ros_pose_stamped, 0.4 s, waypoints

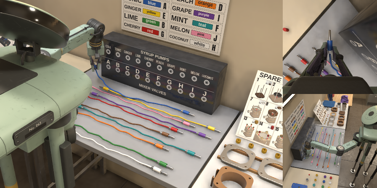R 830 317 94, 17 17 -97, 71 -71 0, 15. Base. Camera -423 -712 923, 73 43 -52, 53 -85 4
pose: {position: {x: 0.8303, y: 0.3169, z: 0.0945}, orientation: {x: -0.917, y: -0.381, z: -0.111, w: 0.046}}
gripper: {position: 0.0146}
base: {forward: 0.0000, left: 0.0000, turn_left: 0.000}

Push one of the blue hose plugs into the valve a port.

pose: {position: {x: 0.8186, y: 0.2887, z: 0.1129}, orientation: {x: -0.979, y: -0.166, z: -0.118, w: 0.020}}
gripper: {position: 0.0000}
